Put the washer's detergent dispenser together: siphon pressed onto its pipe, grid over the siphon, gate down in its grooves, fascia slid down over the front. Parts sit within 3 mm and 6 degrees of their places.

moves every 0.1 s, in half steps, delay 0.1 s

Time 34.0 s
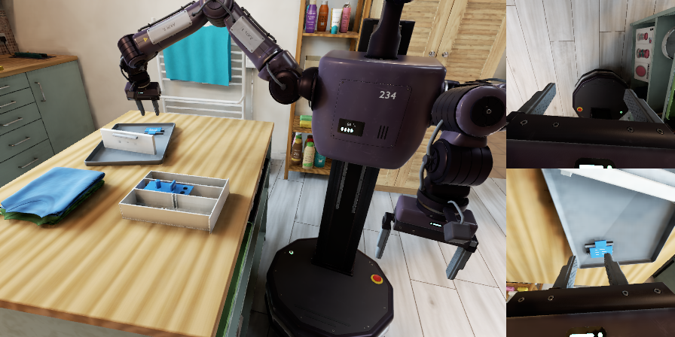C530 R402593521499592539400501494043e474501487 L575602345500600500408500539110e647524349

R478542550506496502500
R490554525504498502500
R497548510
R502532502
R502514500
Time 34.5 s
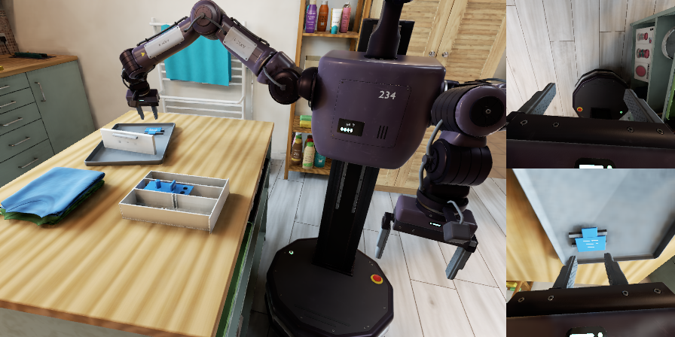C530 R396604534497590543400501491043e468510489 L575602345500600500408500539110e647524349

hold
hold
R504518496
R504540494e491522509
R504546496500498500500e489526509
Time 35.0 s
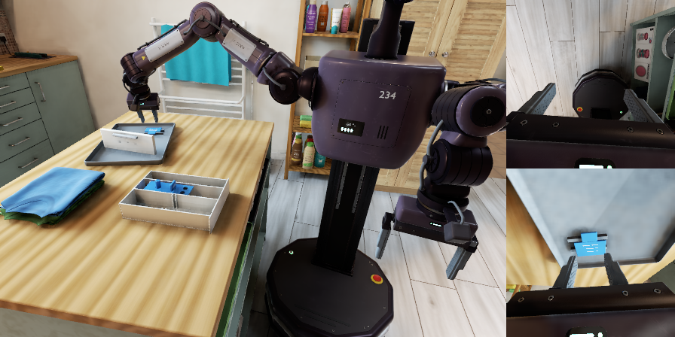C530 R396607533496590543400500491043e467512489 L575602345500600500408500539110e647524349

R502538498e490522505
R504530498
R502522500
R502512500
R502502500
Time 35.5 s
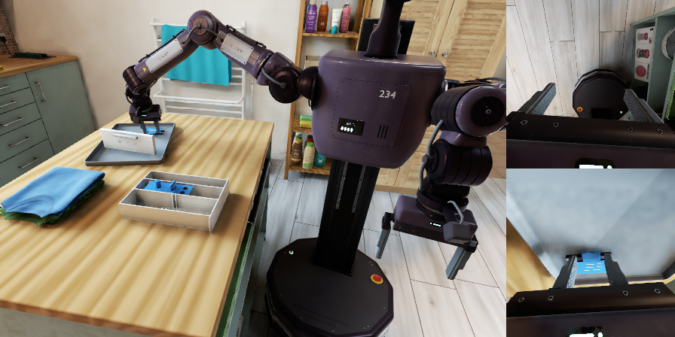C530 R396618533496590543401500490043e465517491 L575602345500600500408500539110e647523349

hold
R502498500500500502460
R502498500500500502460
R504498502500500500460
hold
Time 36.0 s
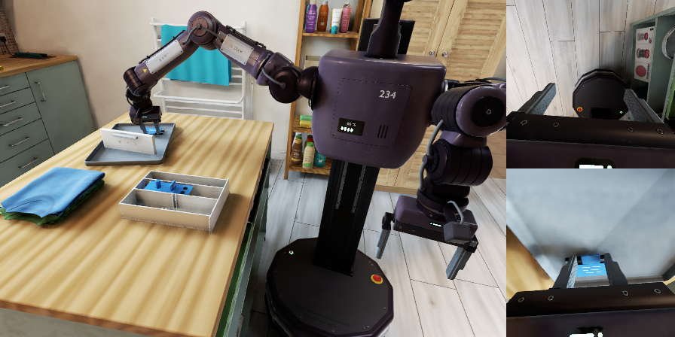C530 R396618532495590543401500490043e465517492 L575602345500600500408500539110e647523349

hold
R502498500500500500464
hold
hold
R502494500
R502474500
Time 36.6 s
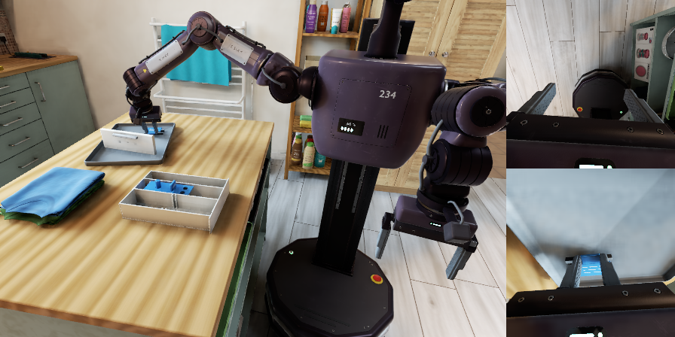C530 R396618533496590543401500490029e465517491 L575602345500600500408500539110e647523349

R502450500
R504426500
R504410500
R504404500
R502410500
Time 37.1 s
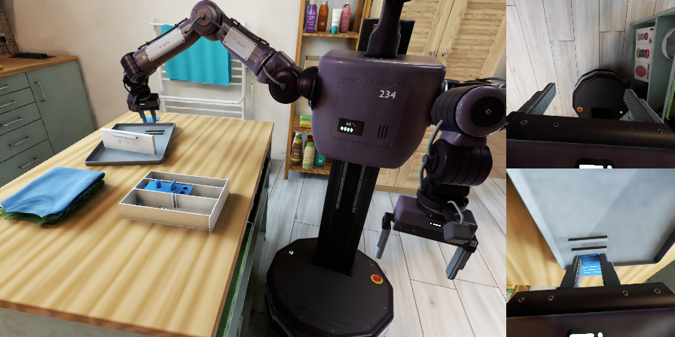C530 R396604532495590543401500490029e469509490 L575602345500600500408500539110e647523349

R502430502
R502454502e505490492
R502476502
hold
hold
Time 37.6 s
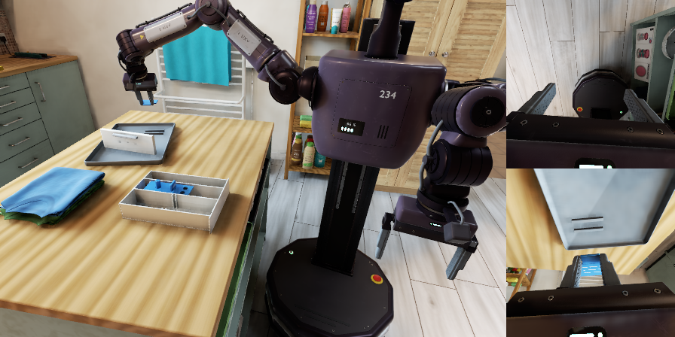C530 R396587532496590543401500490029e472503487 L575602345500600500408500539110e647523349

hold
hold
R512500471486492499500
R521500438468484495500
R532500406453476490500
R542502383441470485500
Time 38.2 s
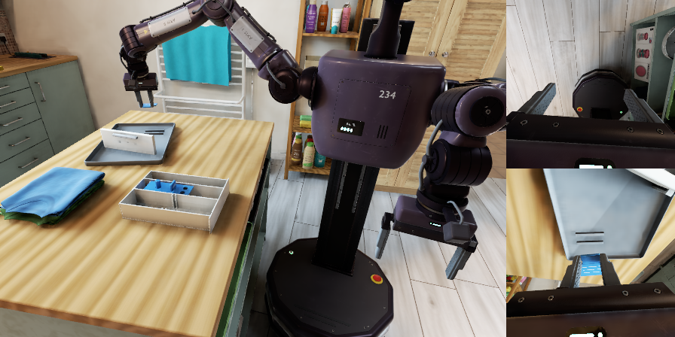C530 R399588523495596528402500482029e476500489 L575602345500600500408500539110e647523349

R545500373435468481500
R547498373436468475500
R549498374438466471500e494506500
R553496374440466469500e487506491
R556492376445466465500e480516494
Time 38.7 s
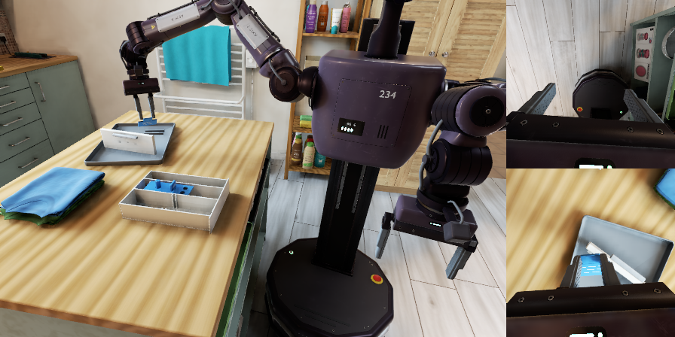C530 R410588488516595472412500452029e481499495 L575602345500600500408500539110e647523349

R556488380449466464500e472530500
R556490384459466464500
R554490386466468469500
R552492386474468474500
R551492390482466480500
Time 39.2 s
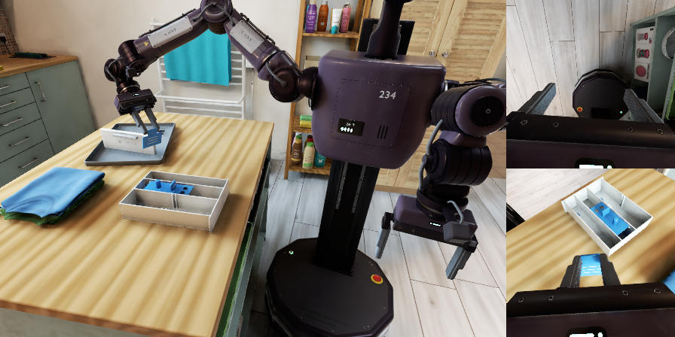C530 R424586455554568450432501427029e474505494 L575602345500600500408500539110e647524349

R551494394487466483500
R549494396489468485500
R549496396491468485500
R549496396493468485500
R547494396493468485500
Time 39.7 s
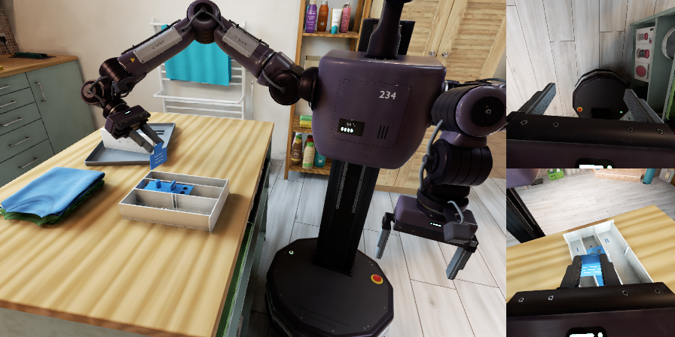C530 R437585425578553466459501409029e465510483 L575602345500600500408500539110e647523349

R545496399493470485500
R537518419495476488500
R527540442497482492500
R515548469498492496500
R507542491e488526473
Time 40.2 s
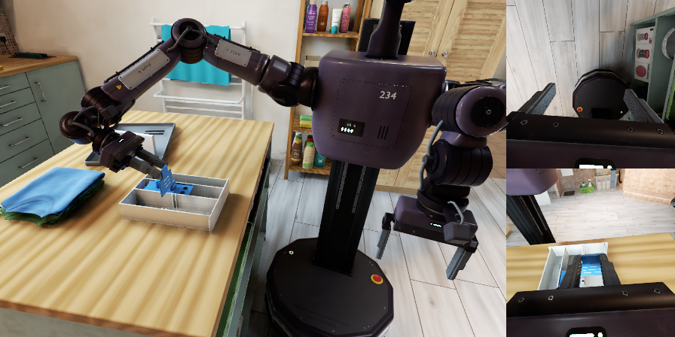C530 R446590403589542485483501401029e456521466 L575602345500600500408500539110e647523349

R504524500
R502506502500500500500
hold
hold
R504500500501500512500
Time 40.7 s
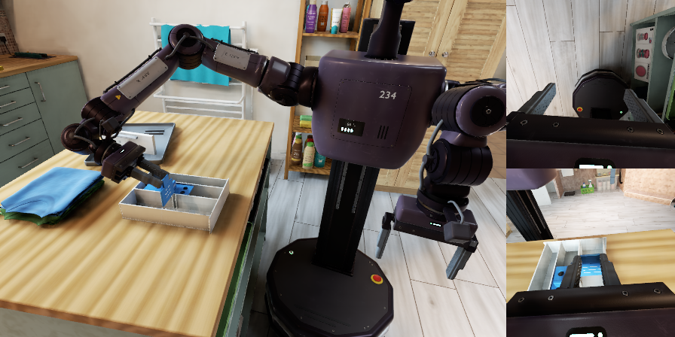C530 R446595403590542484483500402029e455525463 L575602345500600500408500539110e647523349

R504500502502500522500
R506498502504500522500
R506498502502502518500
R502498502501500510500
R500498502502500504500
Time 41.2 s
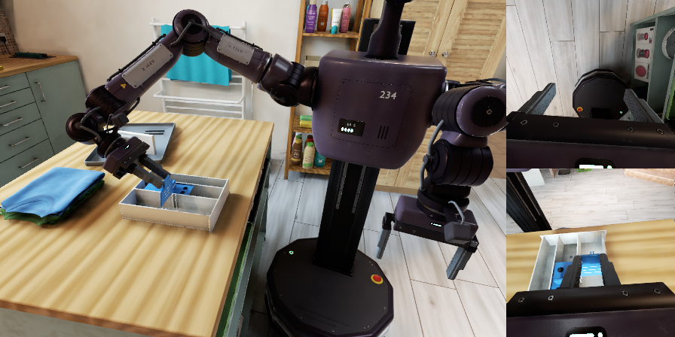C530 R446595403582556485482500402029e458516463 L575602345500600500408500539110e648523349

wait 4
R504498502
hold
R504498502
hold
hold
R502498502502500496500
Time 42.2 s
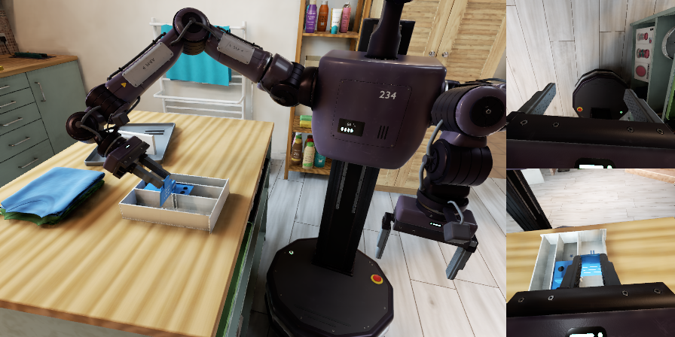C530 R446595403581556485482500402029e459515463 L575602345500600500408500539110e647523349

R502496500505500492500
R502496498505502488500
R502498498505502488500
R504498498505500486500
R504496498505500486500
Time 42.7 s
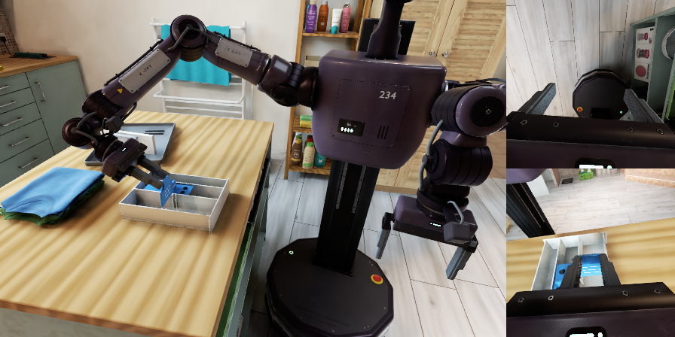C530 R446595402586549487481506402029e457519461 L575602345500600500408500539110e647523349

R502500500503502490500
R502502500502502494500
R502504500
R504506500
R504504500
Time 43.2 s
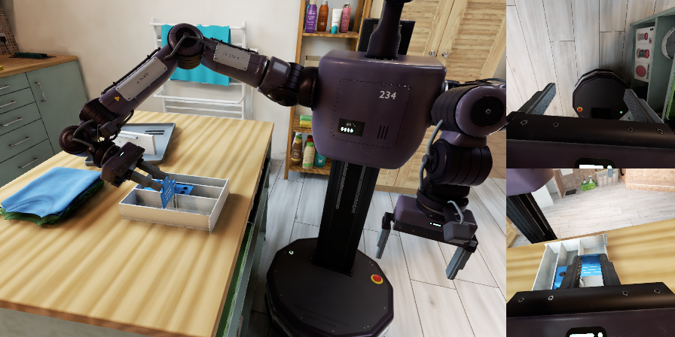C530 R446596402589544488481510402029e455524460 L575602345500600500408500539110e647523349

R502502500
R502500500498500500500
R502500500496500502500
R504502502492500501500
R505502506488500503500
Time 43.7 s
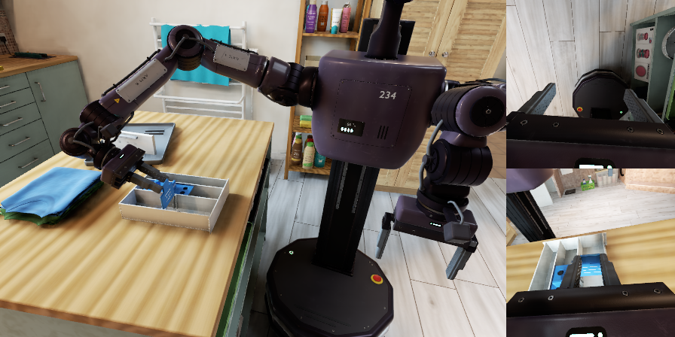C530 R446597401589544487481508402029e455525460 L575602345500600500408500539110e647523349

R503504508488500503500
R503504506490500501500
R504502504
hold
hold
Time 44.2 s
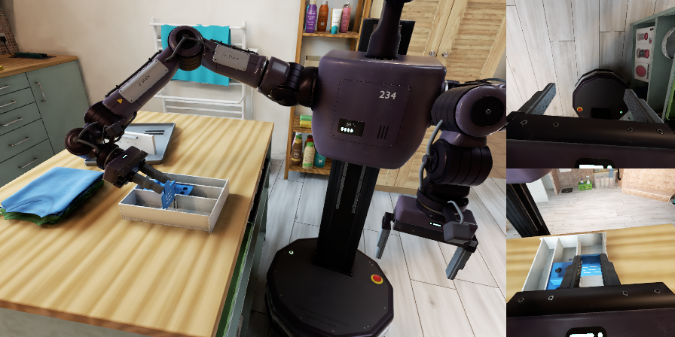C530 R446599402588544483481500402029e455526463 L575602345500600500408500539110e647523349

R504514502
R504530502
R502534502500500502500
R502530502
R504524502
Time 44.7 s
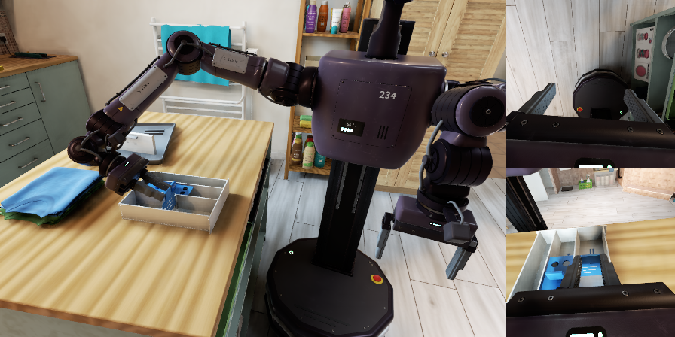C530 R446605402588544483482500402029e454529462 L575602345500600500408500539110e647523349

R504516502
R504506502
hold
hold
R502502502500500500514
R502502502500500500504
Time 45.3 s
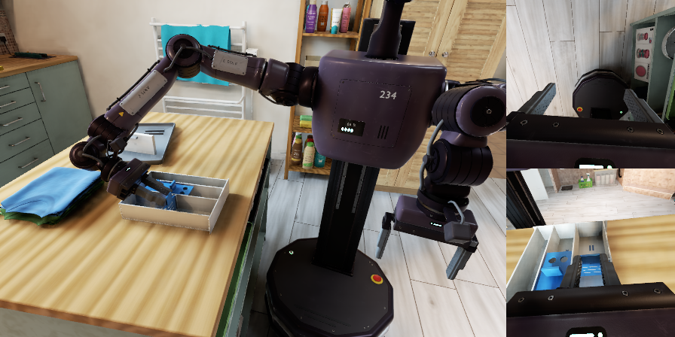C530 R446608402588544483482500402029e453531461 L575602345500600500408500539110e647523349

hold
hold
hold
R504498500
hold
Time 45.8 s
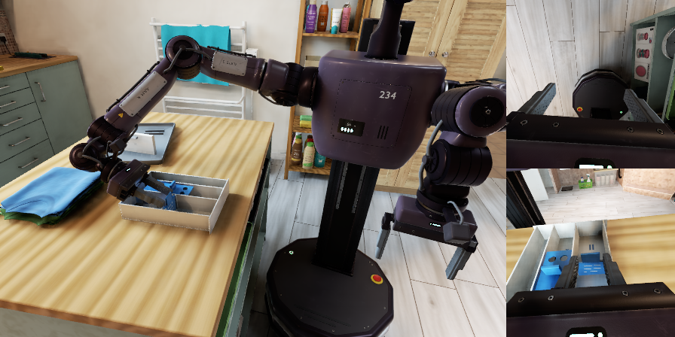C530 R446608403588544483482500402033e453531461 L575602345500600500408500539110e647523349

hold
R500494502
R492488503
R490472505
R496450504
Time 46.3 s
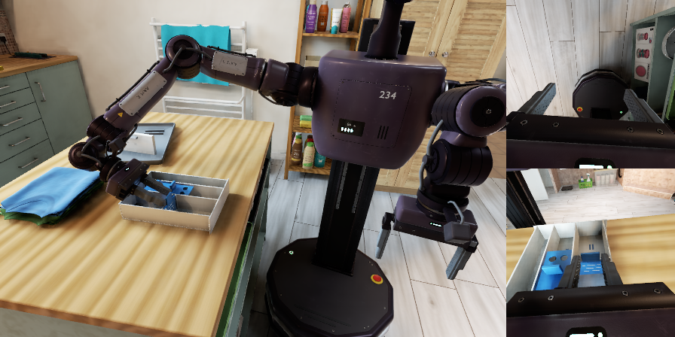C530 R445608403588544483482500402033e453531461 L575602345500600500408500539110e647523349

R497430512500502504511
R490418527501508510500e520438530
R472434550504516518500
R451470578508524529500
R438498597511530535500
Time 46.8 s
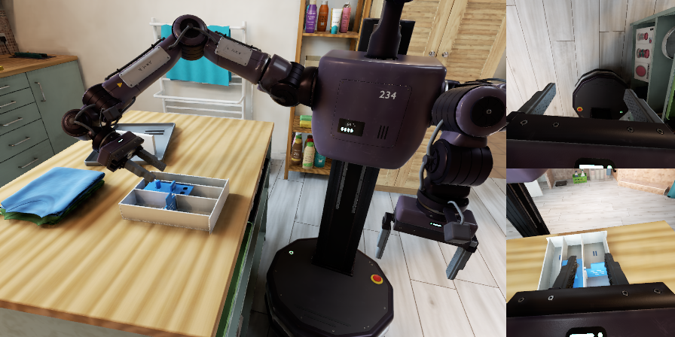C530 R441591408583551478475500403044e458518468 L575602345500600500408500538110e648523349

R433506605513532535500
R433506605517536534500
R431506603521546534500
R436504595522556530500
R443504584522564524500
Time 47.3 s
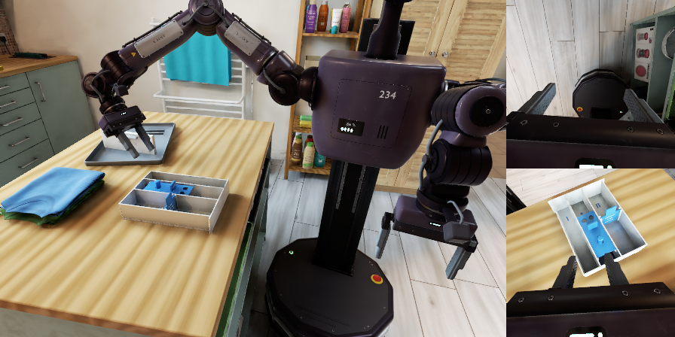C530 R422592436552578464443500418044e469504481 L575602345500600500408500539110e647523349

R448504570521570518500
R455502560521572512500e532496549
R461500555519574508500
R466500549518574505500
R470500548518576503500
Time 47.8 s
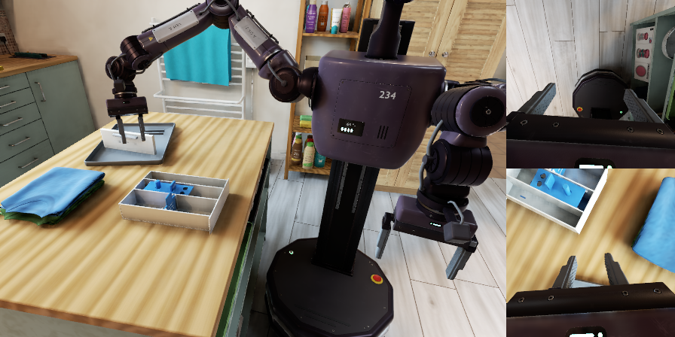C530 R408593456513591459404500471044e479501495 L575602345500600500408500538110e647524349

R472500548518576501500
R472500548516574499500
R472498548514574497500
R474498548515576493500
R476500548513576491500
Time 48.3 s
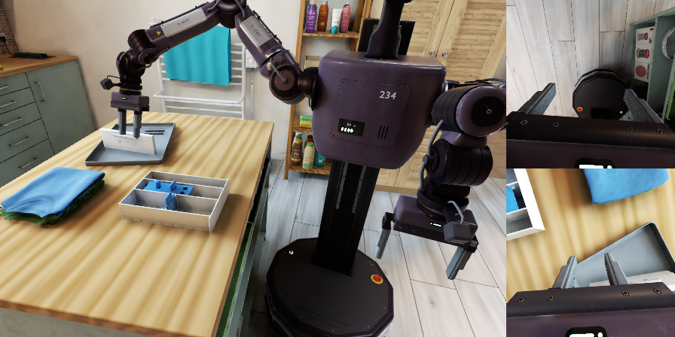C530 R400594469488596475409500542044e483501501 L575602345500600500408500539110e647524349

R478500548513574491500
R478498548511574489500
R480496547509576487500
R480498547507576487500
R480498547503576486500
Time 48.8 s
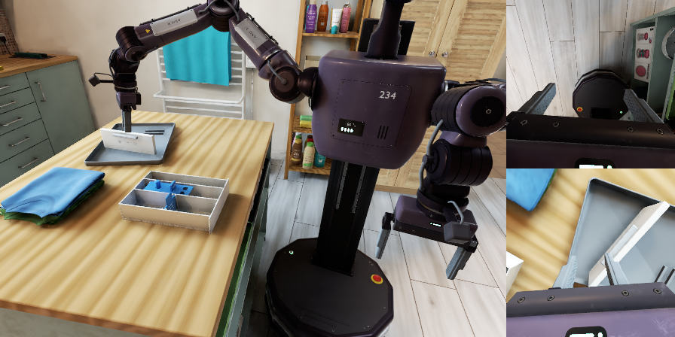C530 R393594482488599495460500592044e477504496 L575602345500600500408500539110e647524349

R482500545501576484500
R487506537501564486500
R492518525501544492500
R497518516500524496500
R501508508500510498500
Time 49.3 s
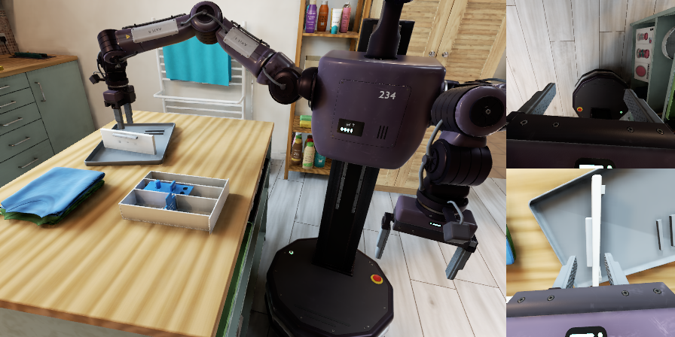C530 R389596493500600500521500598044e466512489 L575602345500600500408500539110e647524349

hold
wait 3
R502498500
hold
R502498500
R502498500
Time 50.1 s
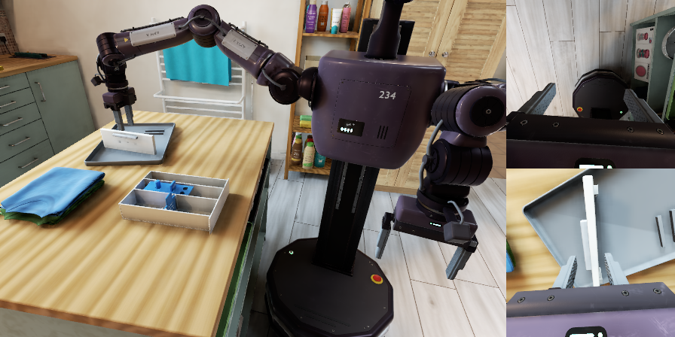C530 R388597493501600500526500597044e465514488 L575602345500600500408500539110e647524349

hold
hold
R502514502500500502500
R502530504
R502538502
R502534502
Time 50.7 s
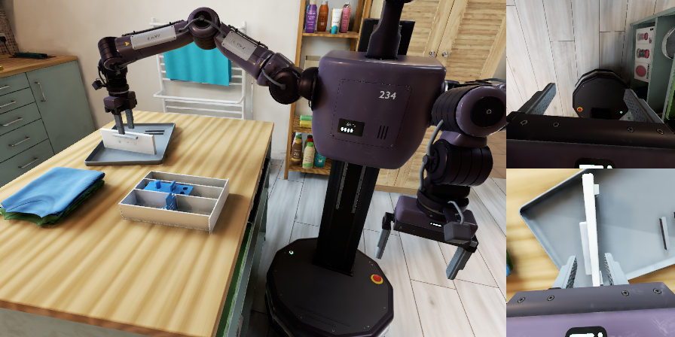C530 R388602494500600500526500597044e465515489 L575602345500600500408500539110e647524349

R504528500
R504520500
R504512502
R502502502
hold
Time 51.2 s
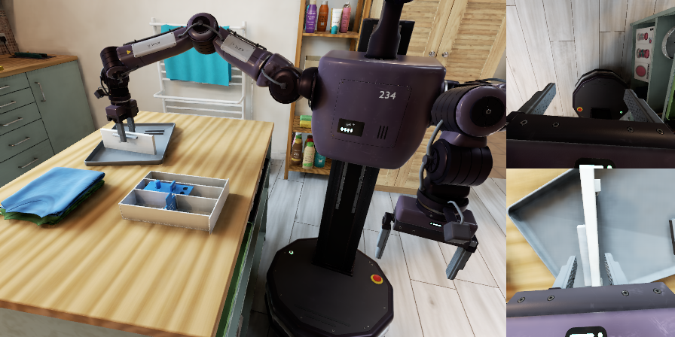C530 R388608494500600500526500597044e464519491 L575602345500600500408500539110e647524349

R504496500500500502460
R504498500500500502460
R502498502500500500460
hold
R502498502500500500460
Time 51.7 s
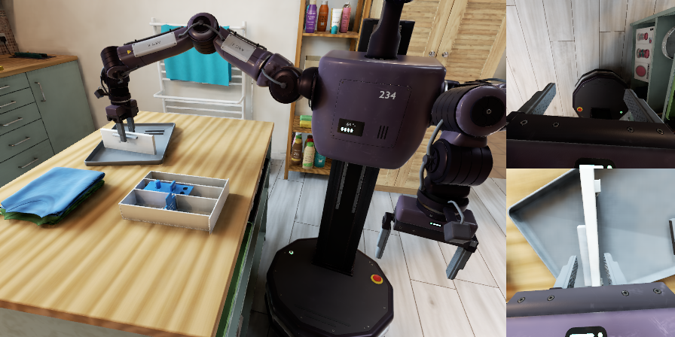C530 R388608494500600500526500597034e464519491 L575602345500600500408500539110e647524349

R504496500500500500473
R504492500
R504472502
R502448502
R504424500
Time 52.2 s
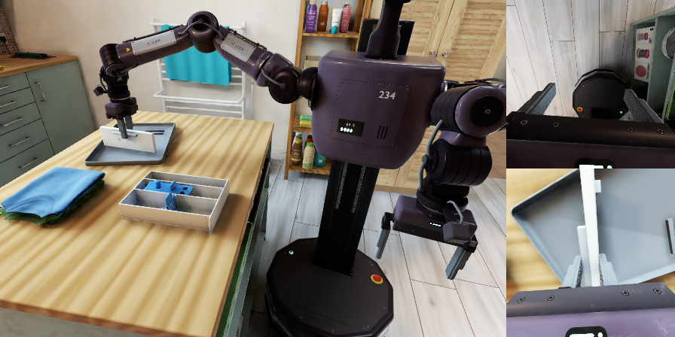C530 R388605494500600500526500597025e464518490 L575602345500600500408500539110e647524349

R506412500
R504426500
R502450500
R502476502
hold
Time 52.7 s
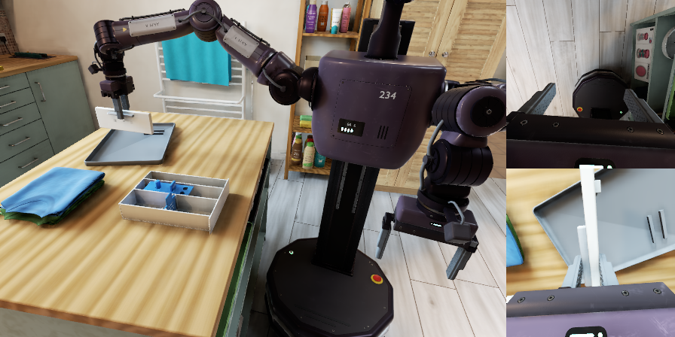C530 R388587494500600500525500597025e467509485 L575602345500600500408500539110e647524349

R504498502
hold
R504496500
hold
R515498491500494500500
R534498475500484500500
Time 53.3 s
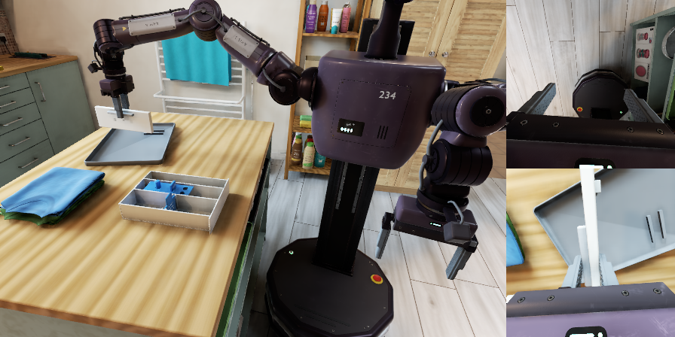C530 R388587494500600500526500597025e467509485 L575602345500600500408500539110e647524349

R556494456500474502500
R571494444498468502500e544472546
R577496438498464500500
R578500436500464498500
R578500436500464498500
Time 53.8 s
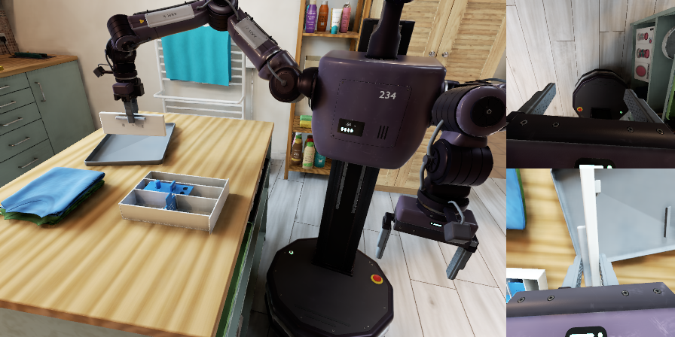C530 R403587481499600500501500600025e478502495 L575602345500600500408500539110e648524349

R578498436500464498500
R578496436498462500500
R575498438498462500500e514506527
R575498438500464500500e506514525
R576498436500464498500
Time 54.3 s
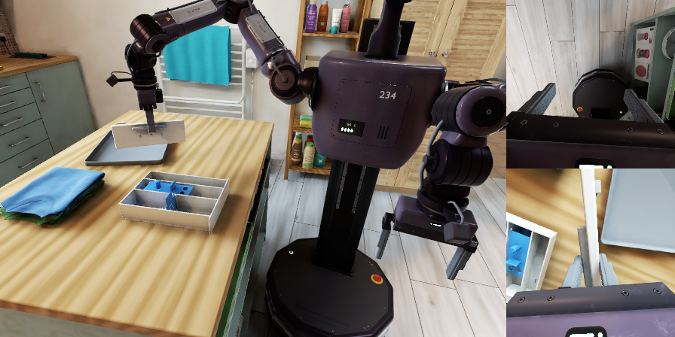C530 R423587463499600500466500594025e487499502 L575602345500600500408500539110e647523349

R576498436500464498500
R578496436498464500500
R577496438498464500500
R577496438500464498500
R578498436500462498500
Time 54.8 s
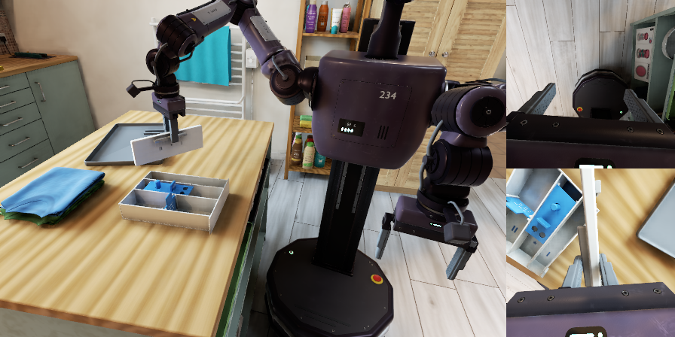C530 R443587445499600500436500577025e488499504 L575602345500600500408500538110e647523349

R578498436498462500500
R578498436498464500500
R577498438500464498500
R575498438500464498500
R576498436498464500500
